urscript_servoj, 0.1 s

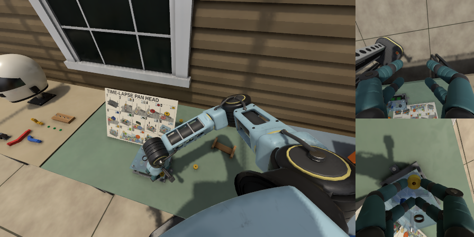R joints 67 36 -99 121 -124 79 166, 345 -71 87, 11 2 -99, -24 97 -1, 18, tips 19 -18 130, 19 16 130, -19 7 127, -19 -5 126. L joints 96 120 -68 126 -75 113 44, 235 473 371, 0 0 -100, 82 57 0, 40, tips 19 28 131, 19 -28 131, -19 -28 131, -19 27 131. Torso joints 797. Base. Head -30 48. Camera 119 -38 675, 58 -34 -74, -50 -87 0
servoj([1.1730, 0.6229, -1.7335, 2.1045, -2.1686, 1.3875, 2.8934]) # right
rq_move(215) # right
set_thumb([0.019, -0.018, 0.130]) # right
set_index([0.019, 0.016, 0.130]) # right
set_middle([-0.019, 0.007, 0.127]) # right
set_ring([-0.019, -0.005, 0.126]) # right
servoj([1.6698, 2.0877, -1.1810, 2.2006, -1.3175, 1.9762, 0.7661]) # left
rq_move(164) # left
set_thumb([0.019, 0.028, 0.131]) # left
set_index([0.019, -0.028, 0.131]) # left
set_middle([-0.019, -0.028, 0.131]) # left
set_ring([-0.019, 0.027, 0.131]) # left
set_torso([0.797])
set_base([0.000, 0.000, 0.0000])
set_head([-0.5237, 0.8380])

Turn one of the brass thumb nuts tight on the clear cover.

servoj([1.1953, 0.6302, -1.7529, 2.1084, -2.1552, 1.3452, 2.7095]) # right
rq_move(248) # right
set_thumb([0.019, -0.015, 0.130]) # right
set_index([0.018, 0.010, 0.128]) # right
set_middle([-0.019, 0.005, 0.126]) # right
set_ring([-0.019, -0.003, 0.126]) # right
servoj([1.6690, 2.0863, -1.1819, 2.1995, -1.3183, 1.9754, 0.7662]) # left
rq_move(163) # left
set_ring([-0.019, 0.029, 0.131]) # left
